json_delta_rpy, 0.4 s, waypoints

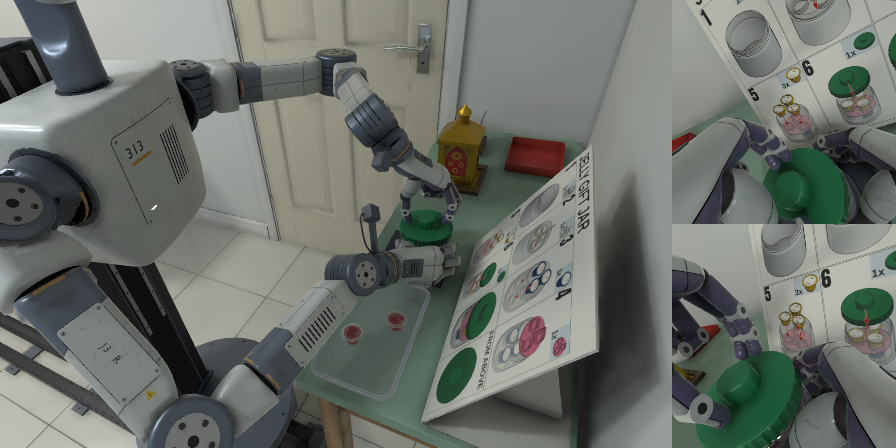R 569 124 48, 5 89 -46, 100 -6 0, 88, tips 14 -7 124, 21 96 125, 4 95 125, -13 90 122, -27 90 109. L 567 142 111, 1 -2 -100, -99 -12 -1, 56, tips 15 -11 125, 24 -82 126, 6 -82 125, -10 -41 65, -21 -39 59. Base. Camera 567 -510 602, -22 76 -61, 97 22 -8

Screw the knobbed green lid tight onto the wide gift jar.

{"right": {"position": {"x": 0.1, "y": -0.2, "z": -0.3}, "rotation": {"roll": 0.2, "pitch": 0.1, "yaw": 0.6}, "grip": 0.76, "thumb": {"thumb_x": -1.4, "thumb_y": 35.0, "thumb_z": 2.2}, "index": {"index_x": -0.9, "index_y": -23.2, "index_z": 0.4}, "middle": {"middle_x": -0.1, "middle_y": -11.8, "middle_z": -0.7}, "ring": {"ring_x": 0.1, "ring_y": -2.7, "ring_z": 0.1}, "little": {"little_x": 0.0, "little_y": 0.7, "little_z": -0.8}}, "left": {"position": {"x": 0.0, "y": 0.0, "z": 8.0}, "rotation": {"roll": 0.5, "pitch": 0.1, "yaw": 10.7}, "grip": 0.59, "thumb": {"thumb_x": 0.4, "thumb_y": 0.1, "thumb_z": 0.1}, "middle": {"middle_x": -0.6, "middle_y": -0.3, "middle_z": 0.1}, "ring": {"ring_x": 0.0, "ring_y": 1.0, "ring_z": 0.6}, "little": {"little_x": 0.2, "little_y": 0.0, "little_z": 0.5}}}
